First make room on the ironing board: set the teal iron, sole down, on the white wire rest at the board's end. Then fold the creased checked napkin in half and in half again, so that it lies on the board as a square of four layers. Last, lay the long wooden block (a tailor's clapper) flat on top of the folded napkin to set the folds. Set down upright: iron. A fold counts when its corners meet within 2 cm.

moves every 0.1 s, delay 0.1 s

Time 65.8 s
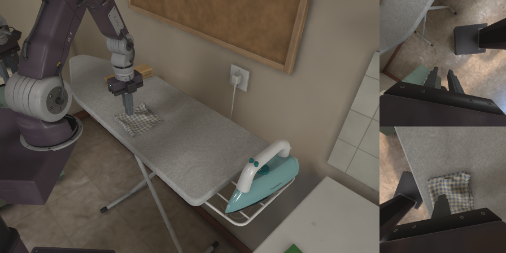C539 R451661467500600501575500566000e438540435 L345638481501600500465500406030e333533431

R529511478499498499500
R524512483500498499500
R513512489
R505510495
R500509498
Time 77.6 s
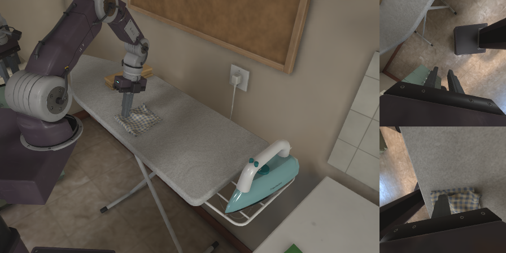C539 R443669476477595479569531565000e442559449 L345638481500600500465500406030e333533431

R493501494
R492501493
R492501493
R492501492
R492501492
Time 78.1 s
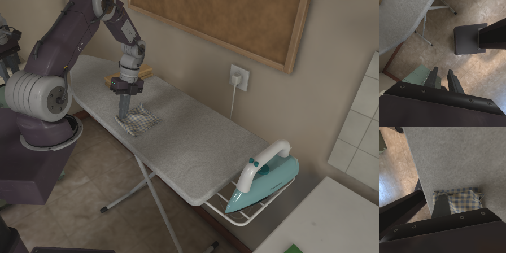C539 R440670473478595480570530565000e440556448 L345638481500600500465500406030e333533431

R492499493
R495490495500499500500
R500479498501497501513
R512476499506490506500
R524480498511482511523
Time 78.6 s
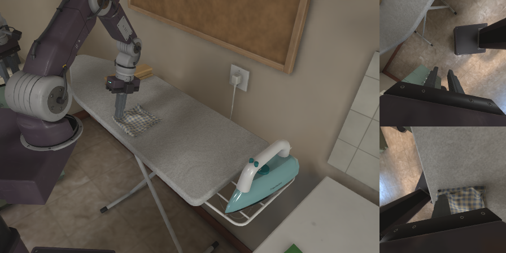C539 R438665471478595480568530567004e439552446 L345638481500600500465500406030e333533431

R532487498515477512500
R534493499517476512513
R533499499518476511500
R532503499518476510511
R530504499518478509500
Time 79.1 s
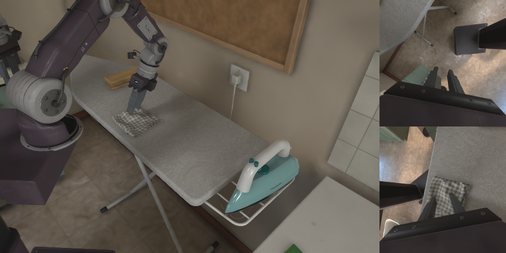C539 R454660471462592493530519593040e453552438 L345638481501600500465500406030e333533431

R525504499516482507500
R514503499510489503500
hold
hold
hold
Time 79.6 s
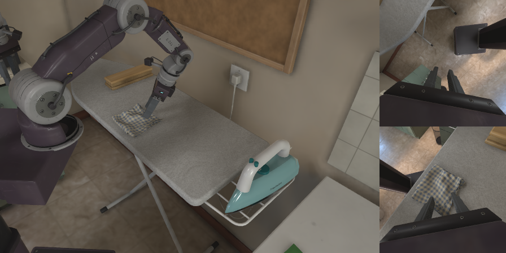C539 R465662472453588501503500600051e463560436 L345638481500600500465500406030e333533431

R499499499500500500464
hold
R500499499
hold
R498499499500500500485
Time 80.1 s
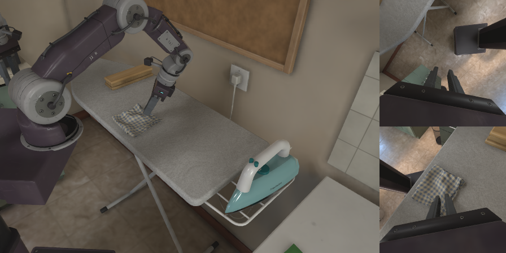C539 R465662472453588501503500600015e463560436 L345638481500600500465500406030e333533431

R496502497
R494505494
R494507493
R495508494
R497508496
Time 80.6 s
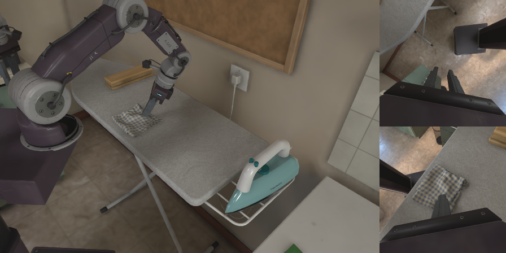C539 R463664470453588501503500600000e463560436 L345638481500600500465500406030e333533431

R498508499
R499508500
R499508499
R502504500
R504501501
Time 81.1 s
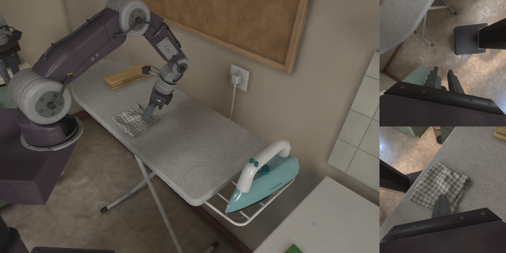C539 R462669469453588501503500600000e464562437 L345638481500600500465500406030e333533431

R505500501
R506500501
R506500501
R506500501
R506500501
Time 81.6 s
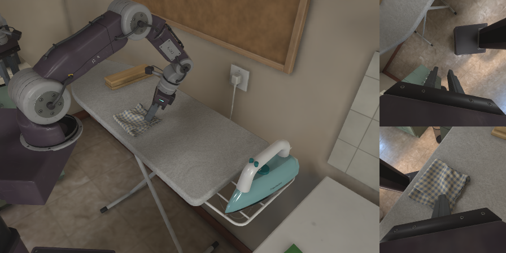C539 R465669470453588501503500600000e465564437 L345638481500600500465500406030e333533431

R505500501
hold
hold
hold
hold
R500494499
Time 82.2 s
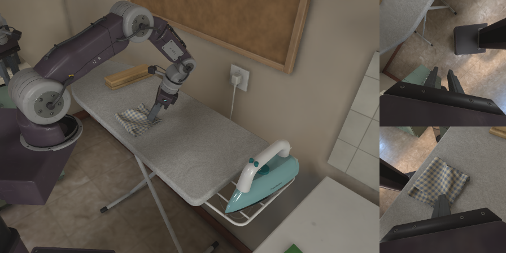C539 R467669471453588501503500600000e466566437 L345638481500600500465500406030e333533431

R500487499500500499528
R497485499
R493488499500500500540
R491491500500500500540
R492493500500500500516
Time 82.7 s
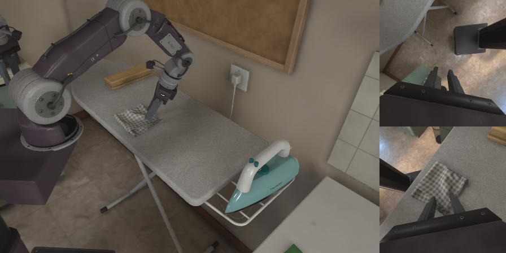C539 R466664471453588501503500600052e464562436 L345638481500600500465500406030e333533431

hold
hold
hold
hold
R499499499500500500460
R499499499500500500460
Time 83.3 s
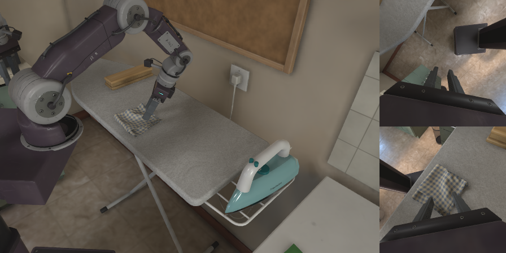C539 R465663471453588501503500600056e463560436 L345638481500600500465500406030e333533431

R499499499500500500460
R499499499500500500461
hold
hold
R500499499500500500485
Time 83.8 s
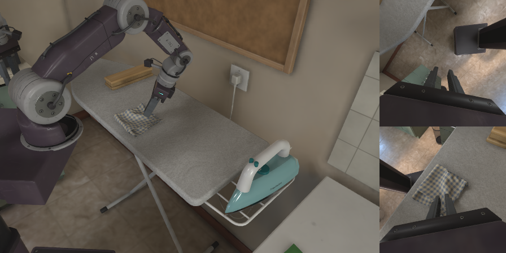C539 R465663471453588501503500600015e463560436 L345638481500600500465500406030e333533431

R505504499
R509509499
R507510499
R503509499
R500508499
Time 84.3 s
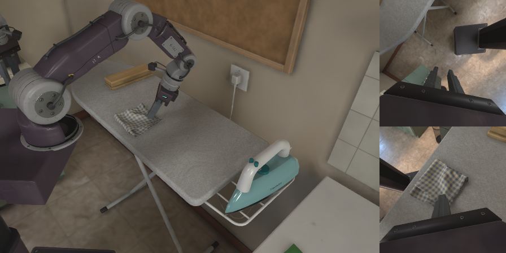C539 R468666471453588501503501600000e465564436 L345638481500600500465500406030e333533431

R499507499
R501504499
R504501499
R506500499
R507500499
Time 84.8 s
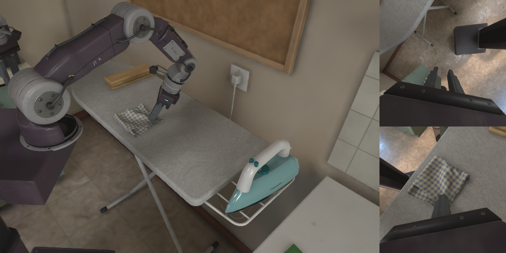C539 R469669471453588501503500600000e466567437 L345638481501600500465500406030e333533431

R507500499
R506499499
R504494499
R500487499500500499525
R493485499
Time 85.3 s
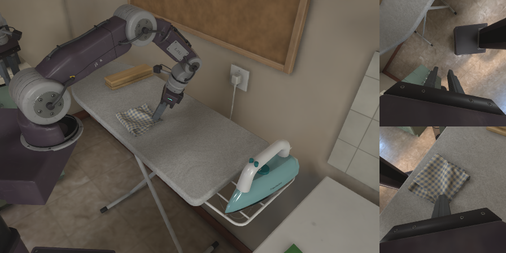C539 R472667471453588501503500600000e468568436 L345638481500600500465500406030e333533431

R487487499500500500540
R484490499500500500540
R484492499500500500519
R490495499
R496498499
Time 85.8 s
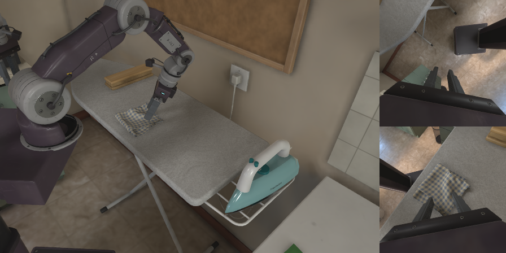C539 R466662471454589501503500600056e463560435 L345638481500600500465500406030e333533431

hold
hold
R489498499500498507500
R479496498500496514500
R476496498500496516500
R476495498500496516500
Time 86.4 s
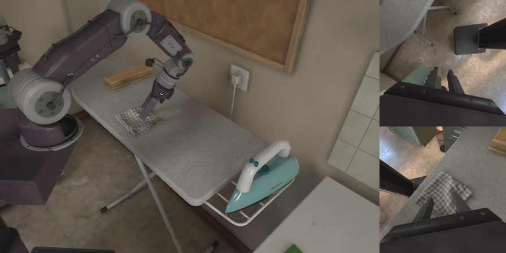C539 R460661470443582499499501600056e464563436 L345638481500600500465500406030e333533431

R476495498501497516500
R478496498501497514500
R487497498500498509500
hold
hold
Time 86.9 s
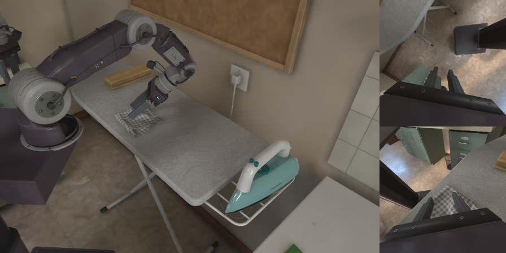C539 R451660470426567495494501600056e467572439 L345638481500600500465500406030e333533431

R510501499504503495485
R521503500508506489469
R527503501509507486500
R529502501509507486478
R529502502510507486500
